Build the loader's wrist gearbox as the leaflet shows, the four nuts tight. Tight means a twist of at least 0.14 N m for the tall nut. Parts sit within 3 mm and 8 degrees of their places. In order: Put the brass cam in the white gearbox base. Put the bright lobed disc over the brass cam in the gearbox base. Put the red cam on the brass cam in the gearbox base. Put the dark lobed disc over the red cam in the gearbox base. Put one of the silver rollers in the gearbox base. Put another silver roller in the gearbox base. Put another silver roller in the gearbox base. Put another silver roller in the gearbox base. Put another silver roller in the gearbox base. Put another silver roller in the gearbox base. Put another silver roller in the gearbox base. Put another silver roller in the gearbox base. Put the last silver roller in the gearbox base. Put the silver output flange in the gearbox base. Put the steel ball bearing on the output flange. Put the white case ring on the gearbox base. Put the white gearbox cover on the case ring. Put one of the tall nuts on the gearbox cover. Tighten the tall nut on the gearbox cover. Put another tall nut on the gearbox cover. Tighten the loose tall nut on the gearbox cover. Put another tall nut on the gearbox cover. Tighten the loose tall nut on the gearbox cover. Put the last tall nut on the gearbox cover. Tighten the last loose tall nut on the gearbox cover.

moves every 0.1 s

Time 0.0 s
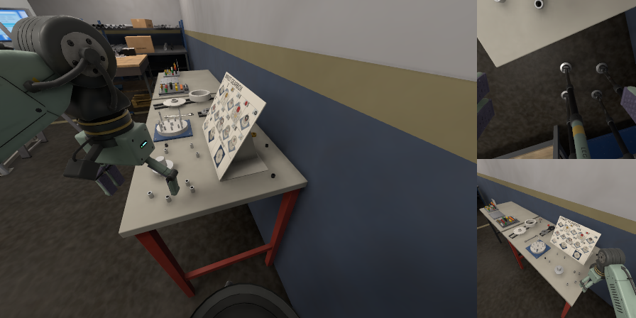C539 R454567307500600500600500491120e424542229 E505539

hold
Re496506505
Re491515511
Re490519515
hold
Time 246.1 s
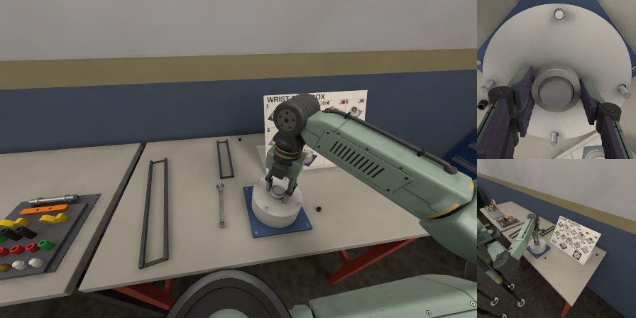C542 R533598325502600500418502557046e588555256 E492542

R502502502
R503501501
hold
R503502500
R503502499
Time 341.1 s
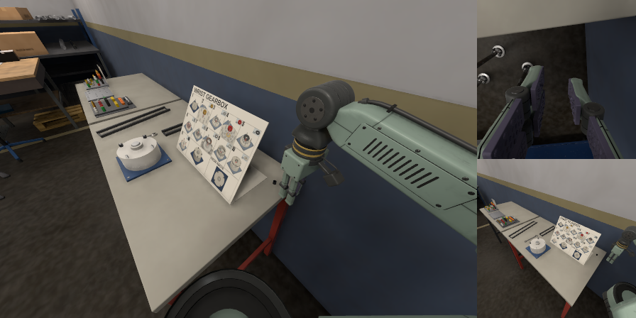C542 R539589317499600500584501554024e585550241 E492542

B511472517
B509476515
B507482511
B505487508
B503492505
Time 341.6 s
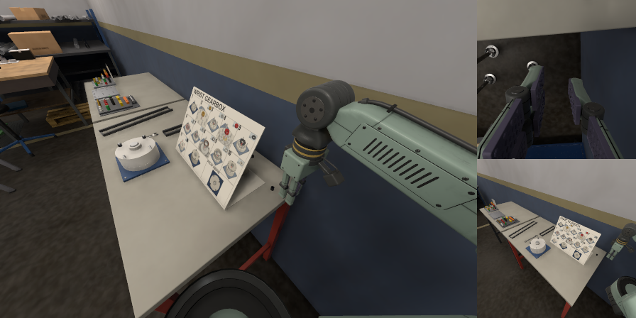C542 R539590316499600500584501554024e586550242 E492542

hold
hold
hold
R500501501500500500503
R502503504
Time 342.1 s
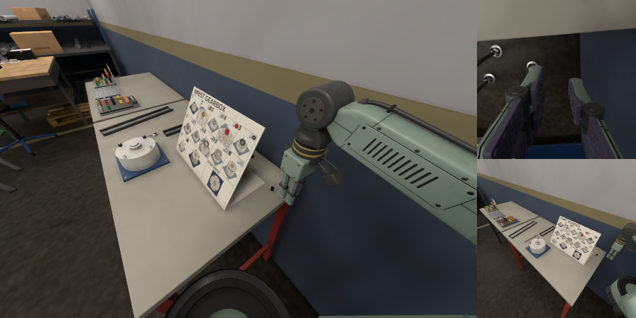C542 R539590317499600500584500554025e586550242 E492542

R504505509
R505508516
R508512525500501500500
R509515532e500502524
R506515537500502499500e499500529
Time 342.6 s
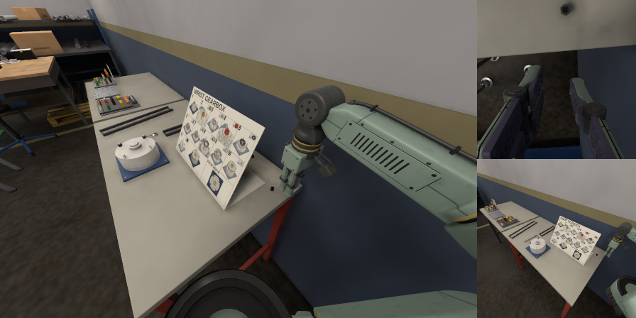C542 R543595328499600499584501554027e587552250 E492542

R501514540501502499500e497500534
R496512541501502499500e496501537
R492510542e493500539
R485509542501502499500e490498541
R481510540e488500541
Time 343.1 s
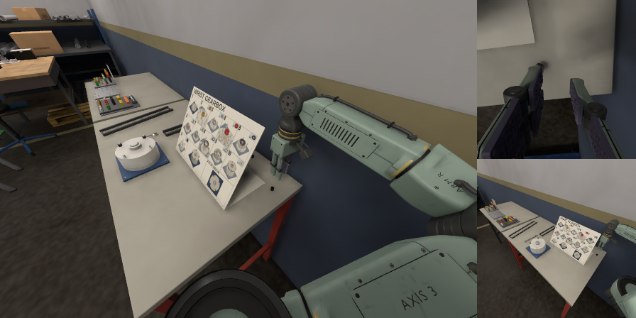C542 R538601350500600499586500551027e584552270 E492542

R480509540502502499500e486499540
R480508539502502499500
R478505539502502498500
R477505537502502498500
R478505538503502498500e479500535
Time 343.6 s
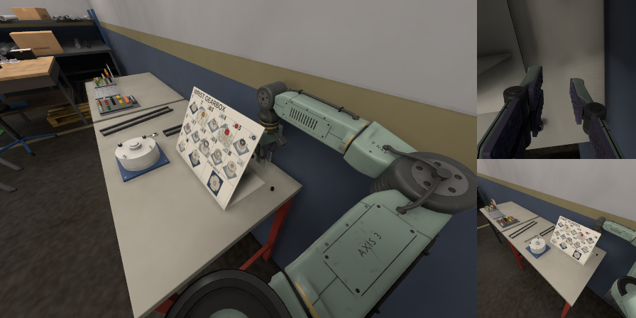C542 R528605370503600501588497548027e575552291 E492542

R480505539503503499500e478500533
R481504537502503499500e477500531
R482503533502503499500
R485501527502502499500
R489500521502502499500
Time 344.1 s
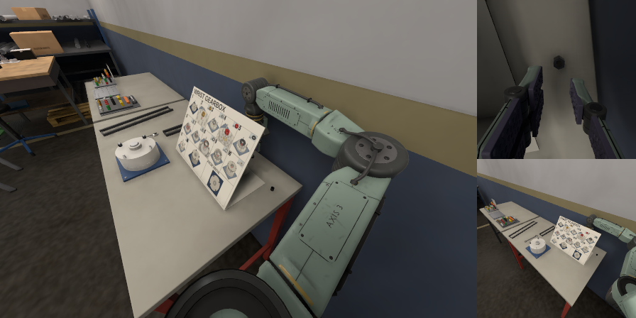C542 R519607386505600503590494544027e564553306 E492542

R494500512
R497501506
hold
R500500501
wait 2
R501506500500503499500
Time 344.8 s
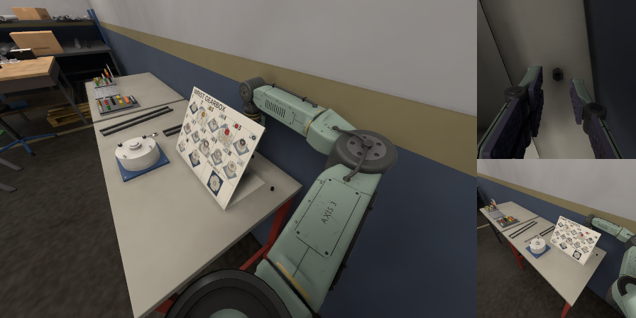C542 R518607389505600504590494543027e561553309 E492542

R503512501499505498500
R503517501499505499500e499504503
R502518500499503499500e501504500
R501516500
R500512501
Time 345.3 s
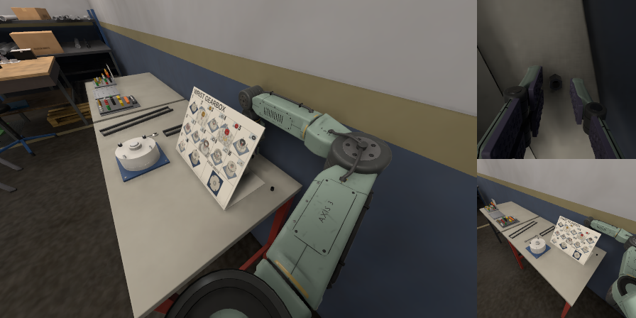C542 R519614389507600502592492537027e561556310 E492542

R500507501
R500505500
hold
hold
hold
R500500500500500500473
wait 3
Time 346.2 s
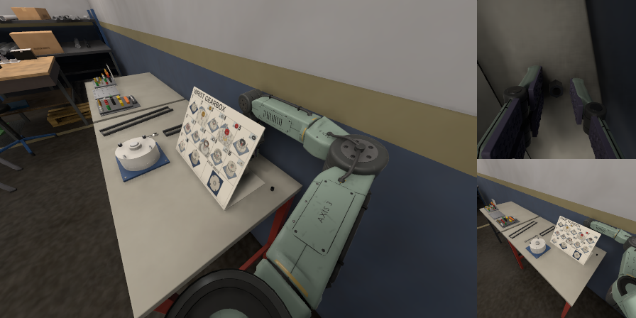C542 R519617389507600502592492537027e561557311 E492542

hold
hold
hold
hold
hold
